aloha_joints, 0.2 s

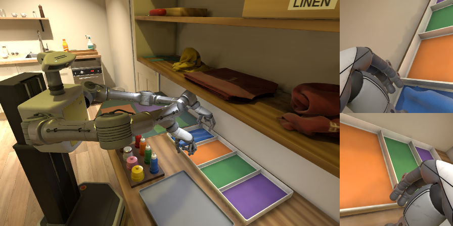R joints 99 46 -91 90 -112 69 -99, 691 -80 80, 0 0 -100, 99 -17 0, 38, tips 14 23 134, 25 78 135, 7 78 136, -11 43 72. L joints 63 38 -45 80 47 -66 31, 839 171 71, 11 -3 -99, -95 29 -11, 37, tips 14 -24 134, 26 -77 136, 7 -77 135, -11 -43 72. Torso joints 577. Base. Camera 620 -846 699, -1 89 -46, 100 2 2
[1.105, 0.658, -0.781, 1.395, 0.826, -1.154, 0.533, 0.35, 0.014, -0.024, 0.134, 0.026, -0.077, 0.136, 0.007, -0.077, 0.135, -0.011, -0.043, 0.072, 1.724, 0.797, -1.588, 1.564, -1.951, 1.200, -1.722, 0.37, 0.014, 0.023, 0.134, 0.025, 0.078, 0.135, 0.007, 0.078, 0.136, -0.011, 0.043, 0.072, 0.577, 0.000, 0.000, 0.000]

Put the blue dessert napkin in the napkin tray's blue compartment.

[1.113, 0.677, -0.769, 1.357, 0.962, -1.107, 0.343, 0.35, 0.014, -0.024, 0.134, 0.026, -0.078, 0.136, 0.007, -0.077, 0.135, -0.011, -0.043, 0.071, 1.724, 0.796, -1.588, 1.563, -1.950, 1.200, -1.722, 0.37, 0.014, 0.023, 0.134, 0.026, 0.078, 0.135, 0.007, 0.077, 0.135, -0.011, 0.043, 0.072, 0.577, 0.000, 0.000, 0.000]
